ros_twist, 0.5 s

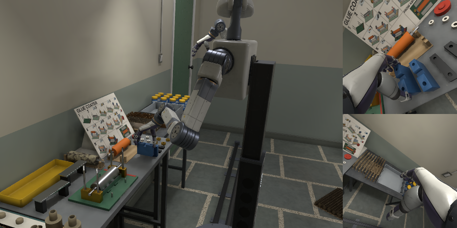R 341 -422 515, 0 0 -100, 100 0 0, 96, tips 15 -12 123, 21 106 124, 4 106 125, -13 107 122, -28 104 102. L 427 182 85, -1 17 -99, -100 -8 0, 82, tips 15 0 125, 21 -97 126, 4 -97 125, -12 -92 122, -28 -93 107. Base. Camera -241 1412 701, 37 -88 -30, -91 -40 4

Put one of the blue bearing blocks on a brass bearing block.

right_twist: {linear: {x: 0.000, y: 0.000, z: 0.000}, angular: {x: 0.00, y: 0.00, z: 0.00}}
right_gripper: {position: 0.096}
right_thumb: {thumb_x: 0.000, thumb_y: 0.000, thumb_z: 0.000}
right_index: {index_x: 0.000, index_y: 0.000, index_z: 0.000}
right_middle: {middle_x: 0.000, middle_y: 0.000, middle_z: 0.000}
right_ring: {ring_x: 0.000, ring_y: 0.000, ring_z: 0.000}
right_little: {little_x: 0.000, little_y: 0.000, little_z: 0.000}
left_twist: {linear: {x: 0.019, y: 0.085, z: 0.142}, angular: {x: 0.00, y: 0.00, z: 0.00}}
left_gripper: {position: 0.067}
left_thumb: {thumb_x: 0.000, thumb_y: 0.000, thumb_z: 0.000}
left_index: {index_x: 0.000, index_y: 0.000, index_z: 0.000}
left_middle: {middle_x: 0.000, middle_y: 0.000, middle_z: 0.000}
left_ring: {ring_x: 0.000, ring_y: 0.000, ring_z: 0.000}
left_little: {little_x: 0.000, little_y: 0.000, little_z: 0.000}
cmd_vel: {linear: {x: 0.000, y: 0.000}, angular: {z: 0.000}}
